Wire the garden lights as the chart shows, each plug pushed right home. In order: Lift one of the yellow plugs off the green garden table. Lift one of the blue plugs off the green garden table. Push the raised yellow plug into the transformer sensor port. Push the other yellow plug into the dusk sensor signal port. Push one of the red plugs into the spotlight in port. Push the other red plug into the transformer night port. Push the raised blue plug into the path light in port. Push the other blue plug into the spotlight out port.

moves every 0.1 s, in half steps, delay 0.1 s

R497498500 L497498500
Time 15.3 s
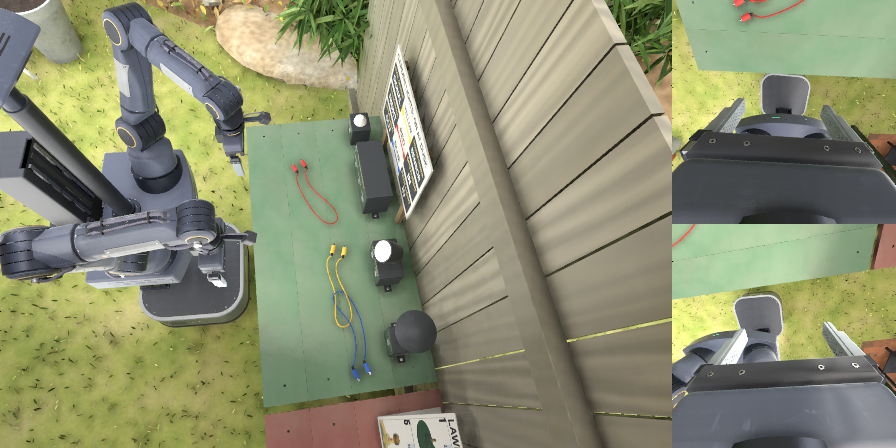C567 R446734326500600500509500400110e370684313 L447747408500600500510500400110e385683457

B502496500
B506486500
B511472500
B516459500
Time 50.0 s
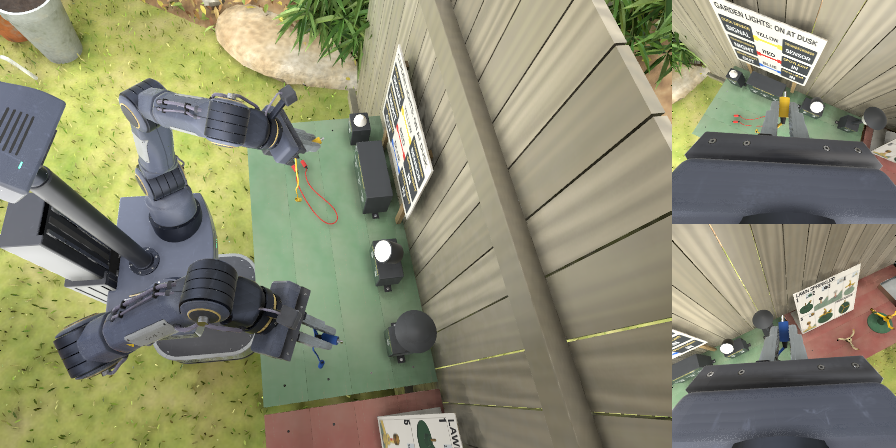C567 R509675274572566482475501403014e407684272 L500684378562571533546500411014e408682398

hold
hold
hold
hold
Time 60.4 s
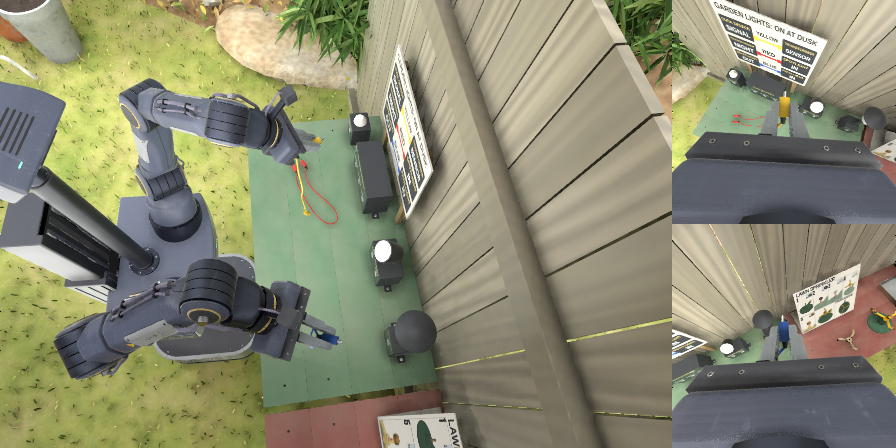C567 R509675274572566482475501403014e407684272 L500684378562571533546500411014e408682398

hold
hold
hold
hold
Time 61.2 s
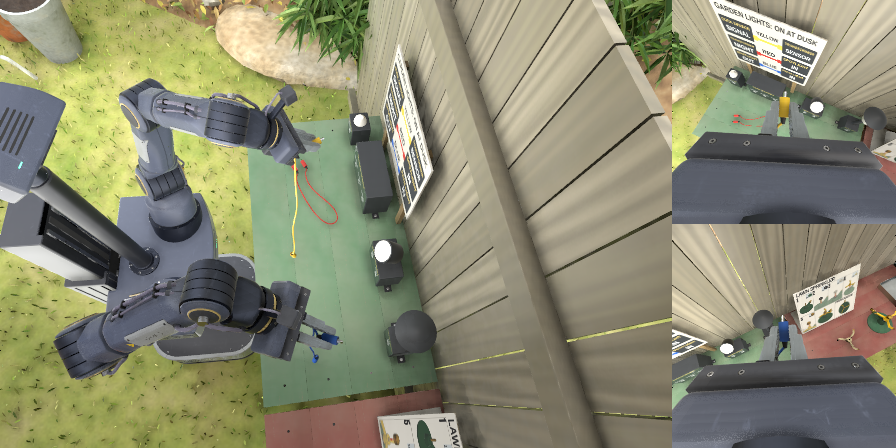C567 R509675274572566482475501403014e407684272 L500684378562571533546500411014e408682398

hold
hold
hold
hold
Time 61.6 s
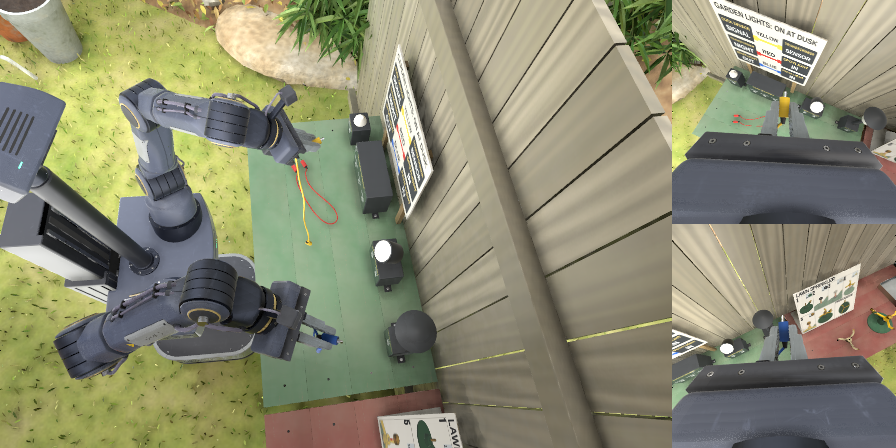C567 R509675274572567482475501403014e407684272 L500684378562571533546500411014e408682398

hold
hold
hold
hold
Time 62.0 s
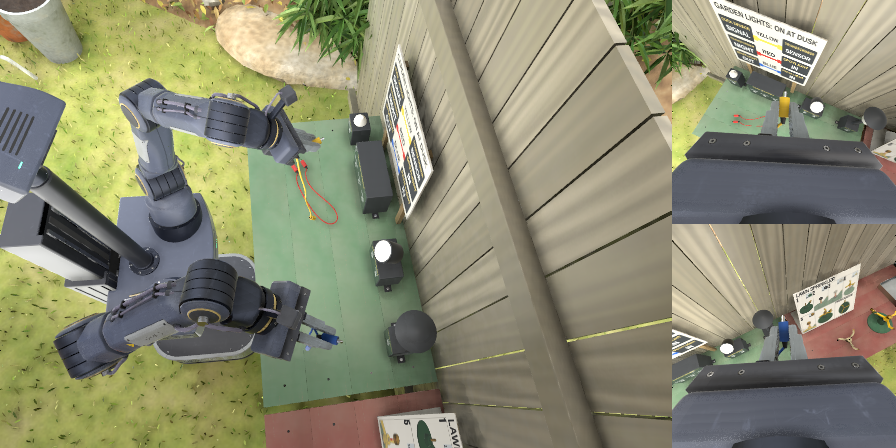C567 R509675274572566482475501403014e407684272 L500684378562571533546500411014e408682398

hold
hold
hold
hold
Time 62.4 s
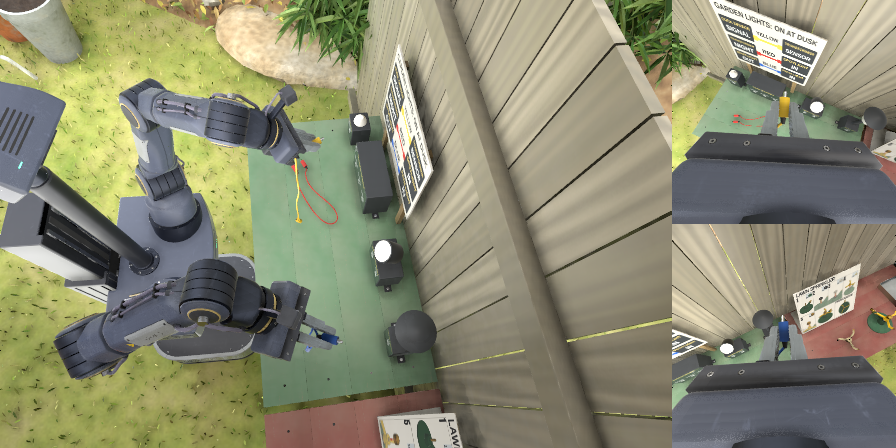C567 R509675274572566482475501403014e407684272 L500684378562571533546500411014e408682398

hold
hold
hold
hold
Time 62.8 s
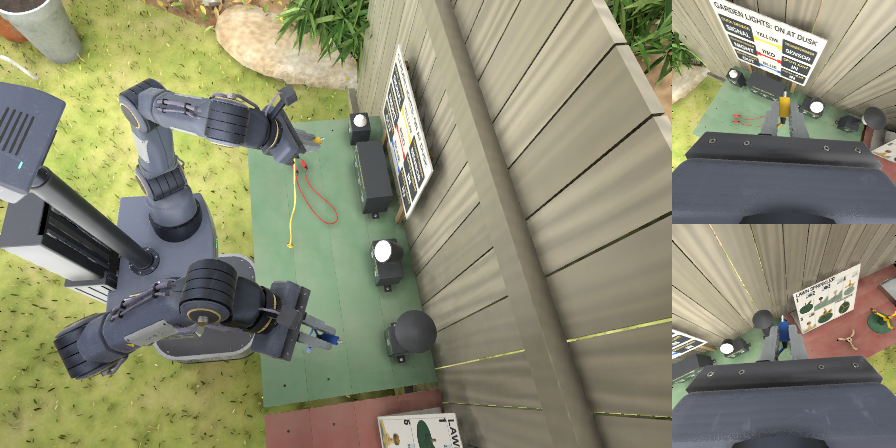C567 R509675274572567482475501403014e407684272 L500684378562571533546500411014e408682398

hold
hold
hold
hold
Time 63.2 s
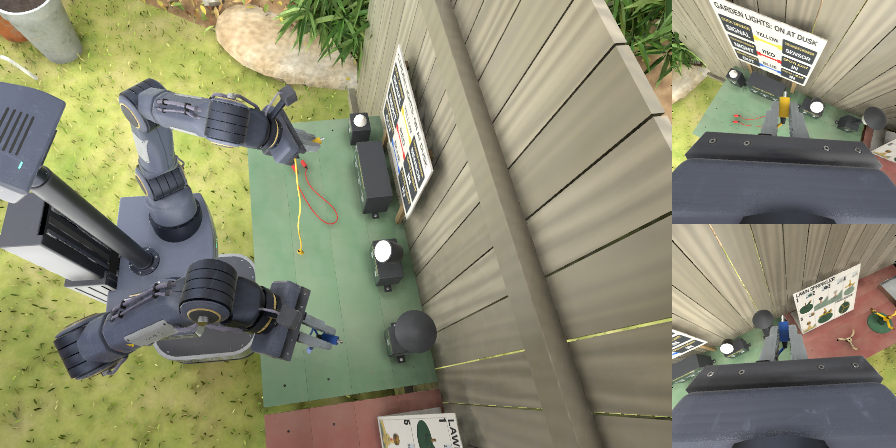C567 R509675274572566482475501403014e407684272 L500684378562571533546500411014e408682398

hold
hold
hold
hold
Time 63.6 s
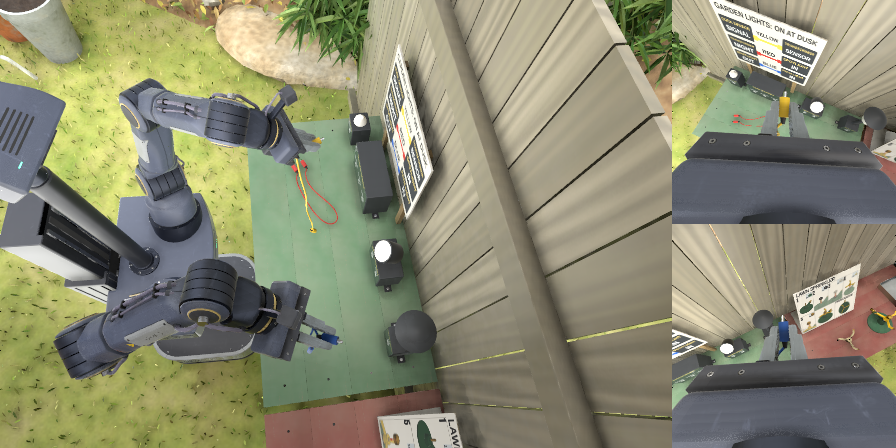C567 R509675274572566482475501403014e407684272 L500684378562571533546500411014e408682398

hold
hold
hold
hold
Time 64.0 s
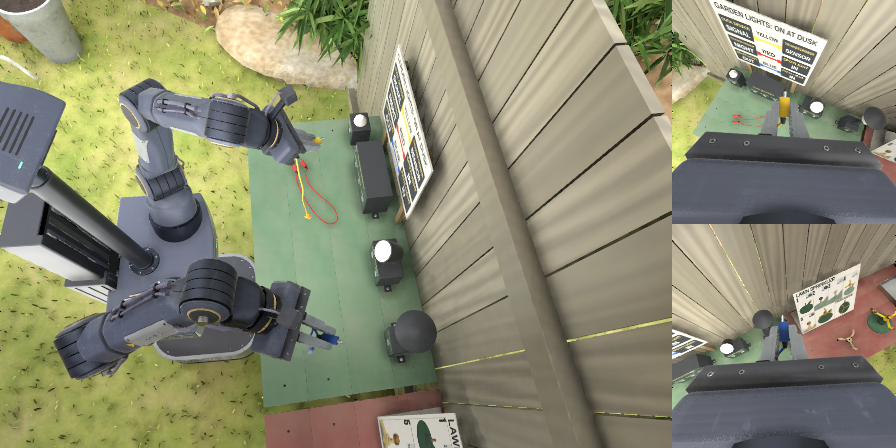C567 R509675274572566482475501403014e407684272 L500684378562571533546500411014e408682398

hold
hold
hold
hold
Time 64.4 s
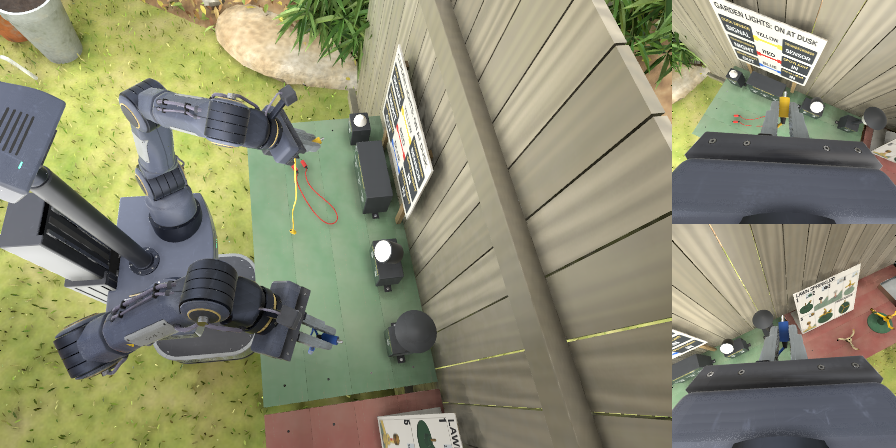C567 R509675274572566482475501403014e407684272 L500684378562571533546500411014e408682398

hold
hold
hold
hold
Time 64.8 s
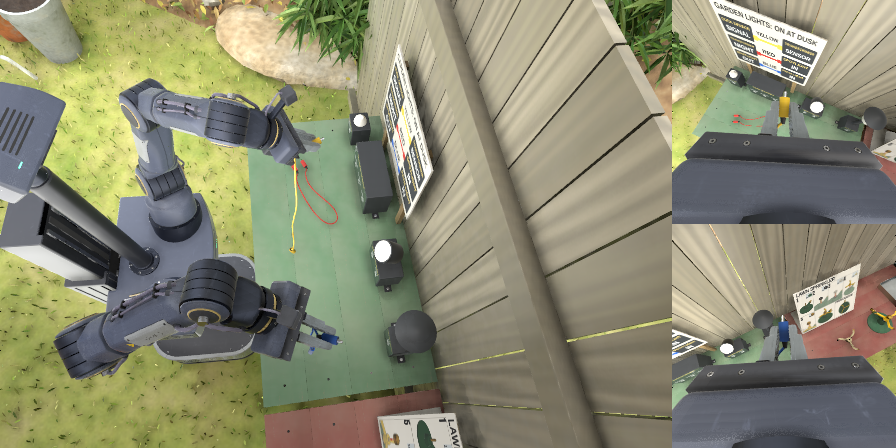C567 R509675274572567482475501403014e407684272 L500684378562571533546500411014e408682398

hold
hold
hold
hold
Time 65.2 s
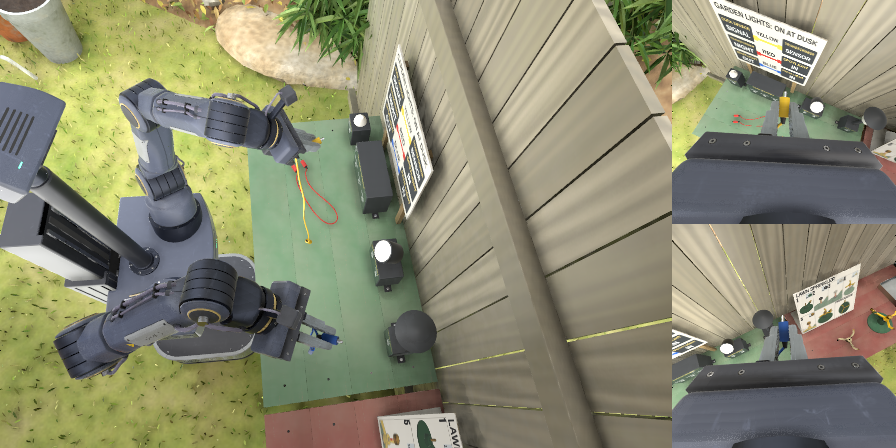C567 R509675274572566482475501403014e407684272 L500684378562571533546500411014e408682398

hold
hold
hold
hold
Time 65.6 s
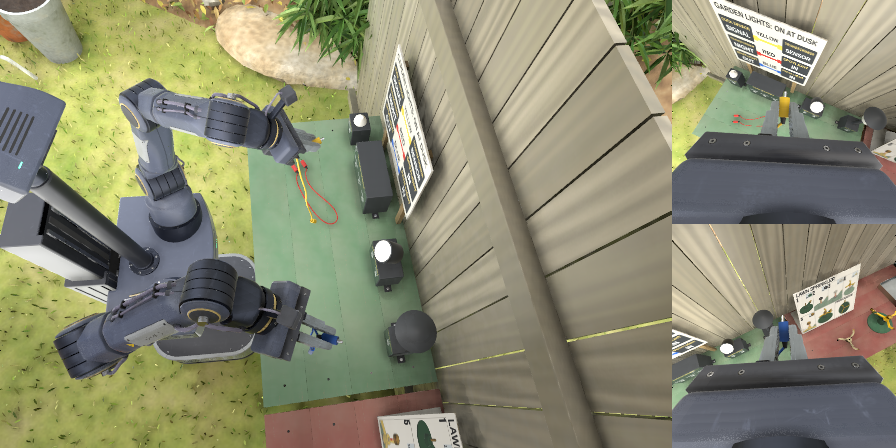C567 R509675274572567482475501403014e407684272 L500684378562571533546500411014e408682398

hold
hold
hold
hold
